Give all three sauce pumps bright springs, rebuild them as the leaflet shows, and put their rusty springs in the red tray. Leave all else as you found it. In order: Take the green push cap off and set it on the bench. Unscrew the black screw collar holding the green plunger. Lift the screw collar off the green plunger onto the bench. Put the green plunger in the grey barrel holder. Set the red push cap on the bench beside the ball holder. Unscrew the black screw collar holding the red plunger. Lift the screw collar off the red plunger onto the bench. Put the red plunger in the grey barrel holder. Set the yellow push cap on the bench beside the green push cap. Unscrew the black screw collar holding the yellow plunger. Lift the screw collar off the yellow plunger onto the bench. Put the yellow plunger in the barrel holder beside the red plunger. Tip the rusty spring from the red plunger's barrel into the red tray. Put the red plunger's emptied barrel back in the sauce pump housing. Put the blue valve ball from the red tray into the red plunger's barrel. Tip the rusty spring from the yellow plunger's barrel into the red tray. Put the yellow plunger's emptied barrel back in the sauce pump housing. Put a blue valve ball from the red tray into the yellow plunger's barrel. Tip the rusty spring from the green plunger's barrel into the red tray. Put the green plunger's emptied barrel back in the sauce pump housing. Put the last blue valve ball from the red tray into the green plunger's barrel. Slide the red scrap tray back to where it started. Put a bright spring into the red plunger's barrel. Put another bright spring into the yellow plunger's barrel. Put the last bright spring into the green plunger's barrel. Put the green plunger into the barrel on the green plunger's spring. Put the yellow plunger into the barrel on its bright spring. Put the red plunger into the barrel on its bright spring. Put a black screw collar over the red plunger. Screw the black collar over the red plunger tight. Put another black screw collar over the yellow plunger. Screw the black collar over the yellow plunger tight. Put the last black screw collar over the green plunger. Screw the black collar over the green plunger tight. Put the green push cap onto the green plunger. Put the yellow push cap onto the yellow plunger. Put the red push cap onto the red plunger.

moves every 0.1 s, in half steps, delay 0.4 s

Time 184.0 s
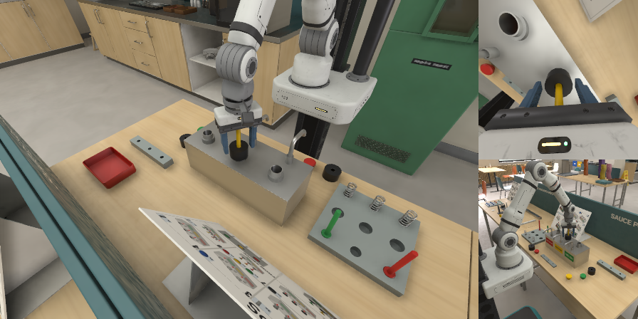C545 R499603363504600501403504478066e537477416

R500500500500596500500
R500498500500596500500
R500498500500598500500
R500500500500598500500
R500500500500596500500
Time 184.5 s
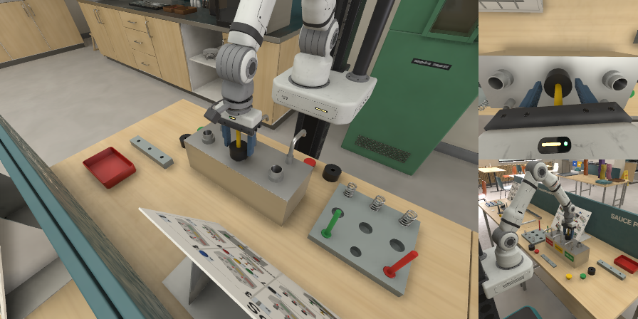C545 R499603363502600497429504570066e537477416

R500500500500596500500
R500500500500596500500
R500498500500596500500
R500498500498598501500
R500500500498598501500
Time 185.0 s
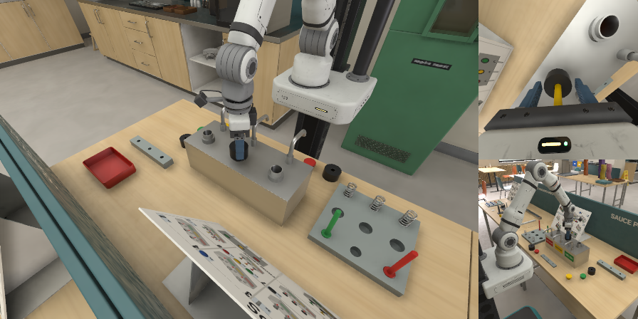C545 R499603363499600496503504600066e537477416

R500500500500594500500
R500500500500576500500
R500500500500554500500
R500500500500530500500
R500500500
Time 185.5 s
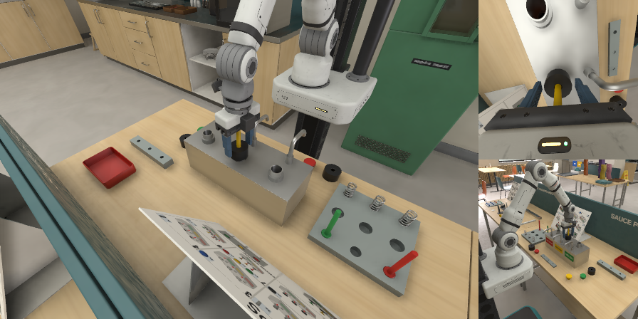C545 R500603364496600498586504552066e537477416

hold
R500498500500498500460
R500498500500498500460
R500500500500500500460
hold
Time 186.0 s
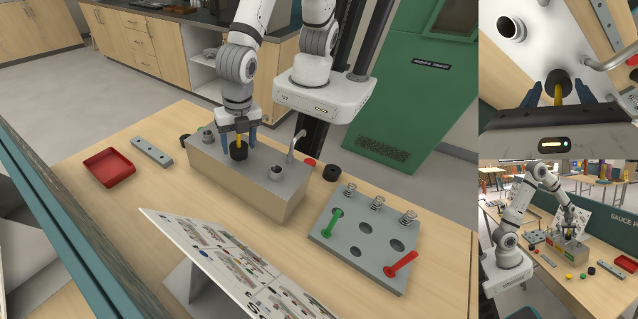C545 R500603364496600499596504528066e537477416

R501500502500500500460
R500500500500500500490
R500498500500500500490
R500494500500500500490
R500488500500496500500
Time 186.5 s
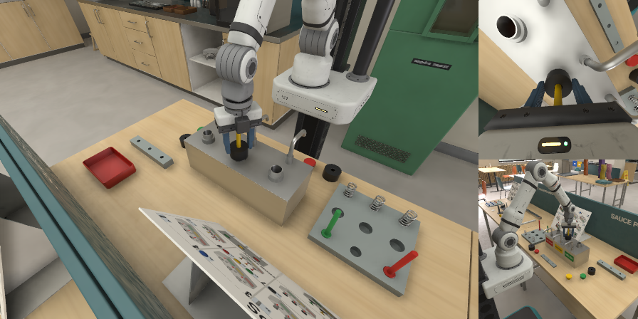C545 R500603364496600499596504528053e537477416

R500488500500480500500
R500488500500458500500
R500488500500430500500
R500488500500410500500
R500488500500404500500
R500488500500402500500
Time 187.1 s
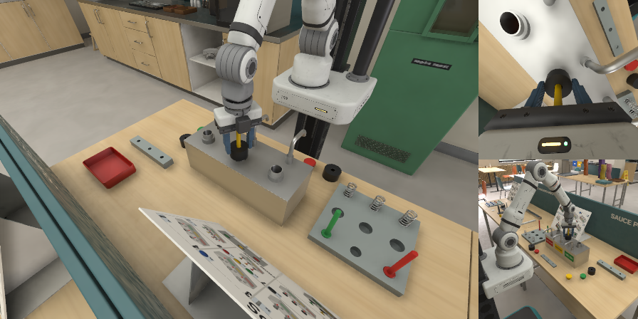C545 R500603364496600499592504538053e537477416

R501488502500400500500
R501488502500400500500
R501488502500402500500
R501488502500402500500
R501488502500400500500
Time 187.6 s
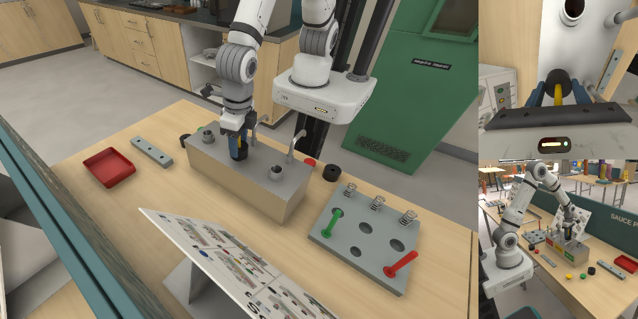C545 R499603363498600497533504594053e537477416

R501490502500400500500
R501490502500400500500
R501490502500400500500
R501488502500402500500
R501488502500402500500
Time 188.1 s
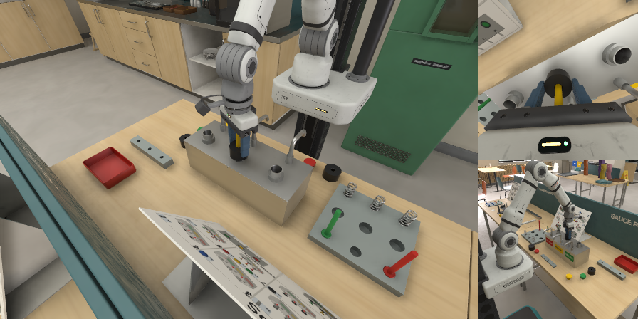C545 R499603363502600497436504577053e537476416

R501488502500400500500
R501488502500400500500
R501488502500402500500
R499488503500402500500
R499488503500400500500
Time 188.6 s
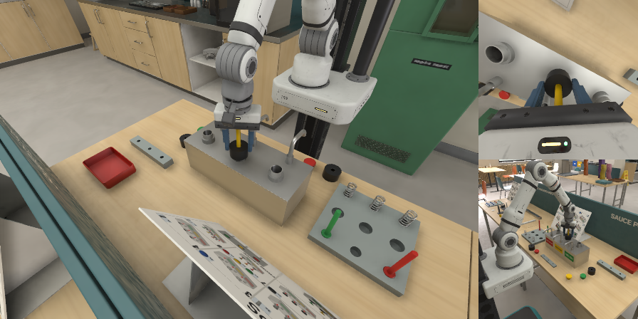C545 R499602362504600500400504495053e537476416

R499490503500400500500
R499490503500400500500
R499490503500400500500
R499490503500402500500
R499490503500406500500
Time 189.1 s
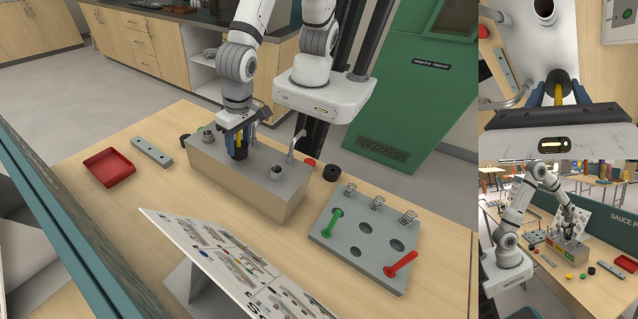C545 R500602362503600503445504417053e537476416

R501490502500422500500
R501500502500442500500
R501504502500468500500
R501502502
hold
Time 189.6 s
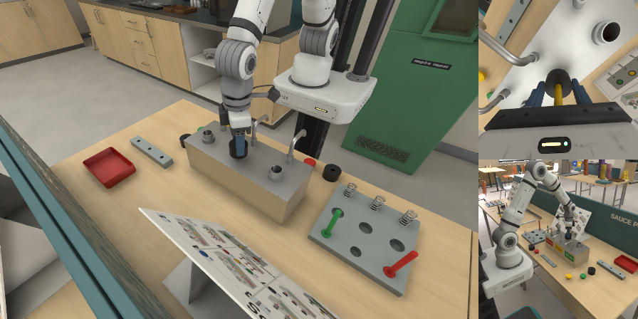C545 R500601363499600503527503404053e537476417

hold
R502488499500504500500
R503478501500506500500
R501472502500506500500
R501470502500506500500
R500470500502508499500
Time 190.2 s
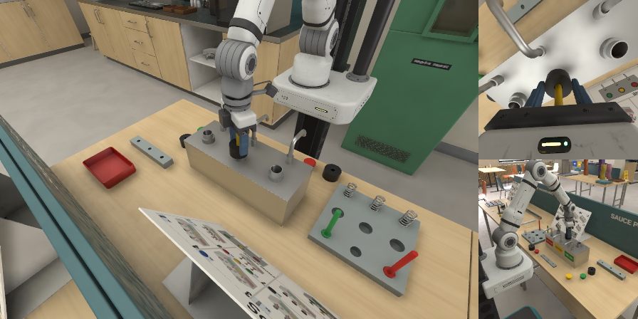C545 R500601363499600503540504409053e538476417

R500468500502510499500
R500458500500514500500
R500446500500520500500
R501440502500524500500
R499438503500526500500
